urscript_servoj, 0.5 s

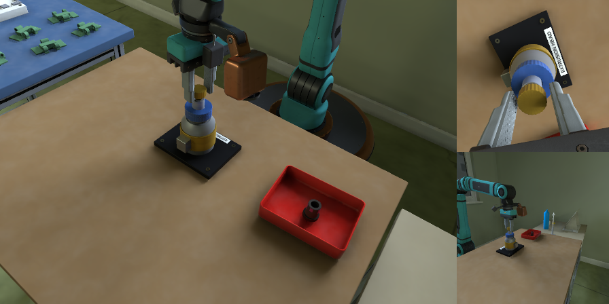R joints 0 4 96 0 80 -80, 699 0 157, 0 -1 -100, -99 16 -1, 38. Camera 1126 356 563, -59 -38 -72, -60 80 7
servoj([-0.0029, 0.0694, 1.6679, -0.0076, 1.3968, -1.4022])
rq_move(166)

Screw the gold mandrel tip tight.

servoj([0.0002, 0.0697, 1.6685, -0.0013, 1.3969, -2.2167])
rq_move(245)
